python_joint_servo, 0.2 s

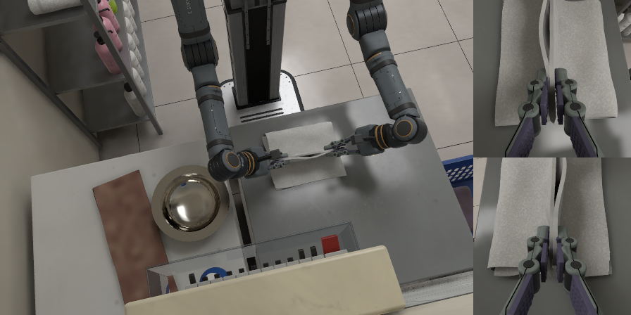R joints 18 0 74 46 -100 102, 482 -52 76, -16 72 -68, 97 -1 -24, 6. L joints 21 5 69 51 -103 98, 486 92 77, -20 -71 -67, -97 4 25, 6. Torso joints 855. Camera 867 -202 1196, -35 2 -94, 21 98 -6
right.servo_j([0.315, -0.004, 1.286, 0.810, -1.749, 1.777])
right.gripper.move(0.006)
left.servo_j([0.369, 0.086, 1.204, 0.888, -1.792, 1.704])
left.gripper.move(0.006)
torso.move(0.855)

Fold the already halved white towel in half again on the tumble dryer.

right.servo_j([0.418, -0.003, 1.073, 0.791, -1.676, 1.713])
right.gripper.move(0.005)
left.servo_j([0.475, 0.073, 0.984, 0.846, -1.715, 1.624])
left.gripper.move(0.004)
